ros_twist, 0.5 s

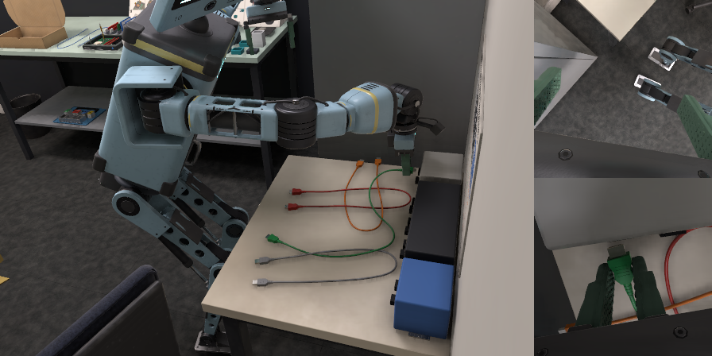R 672 -154 45, 8 -1 -100, -19 -98 0, 19. L 309 95 323, 9 -31 -95, -97 -26 0, 110. Base. Camera 483 -1288 819, -14 81 -56, 99 9 -11

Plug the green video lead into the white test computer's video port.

right_twist: {linear: {x: 0.019, y: -0.016, z: 0.005}, angular: {x: 0.01, y: 0.09, z: -0.06}}
right_gripper: {position: 0.000}
left_twist: {linear: {x: 0.000, y: 0.000, z: 0.000}, angular: {x: 0.00, y: 0.00, z: 0.00}}
left_gripper: {position: 0.110}
cmd_vel: {linear: {x: 0.000, y: 0.000}, angular: {z: 0.000}}
